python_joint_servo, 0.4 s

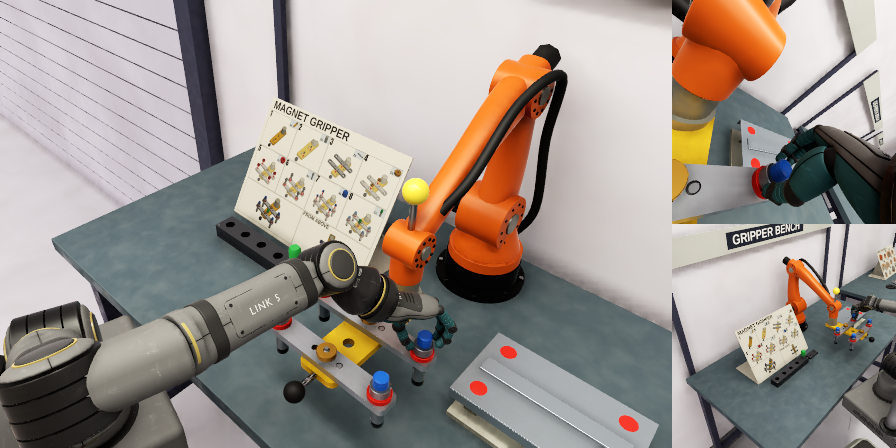R joints -82 -57 -85 110 -99 48 58, 509 -239 182, 20 -12 -97, 87 -45 23, 28, tips 12 18 105, 18 59 105, 4 59 105. Torso joints 555. Base. Camera 105 -602 782, 45 67 -60, 83 -55 1
arm.servo_j([-1.439, -0.989, -1.491, 1.928, -1.722, 0.843, 1.010])
arm.gripper.move(0.028)
arm.move_thumb(0.012, 0.018, 0.105)
arm.move_index(0.018, 0.059, 0.105)
arm.move_middle(0.004, 0.059, 0.105)
torso.move(0.555)
base.move(0.000, 0.000, 0.000)

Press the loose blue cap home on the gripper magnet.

arm.servo_j([-1.441, -0.990, -1.495, 1.928, -1.726, 0.841, 1.012])
arm.gripper.move(0.022)
arm.move_thumb(0.012, 0.020, 0.105)
arm.move_index(0.018, 0.055, 0.105)
arm.move_middle(0.004, 0.054, 0.105)
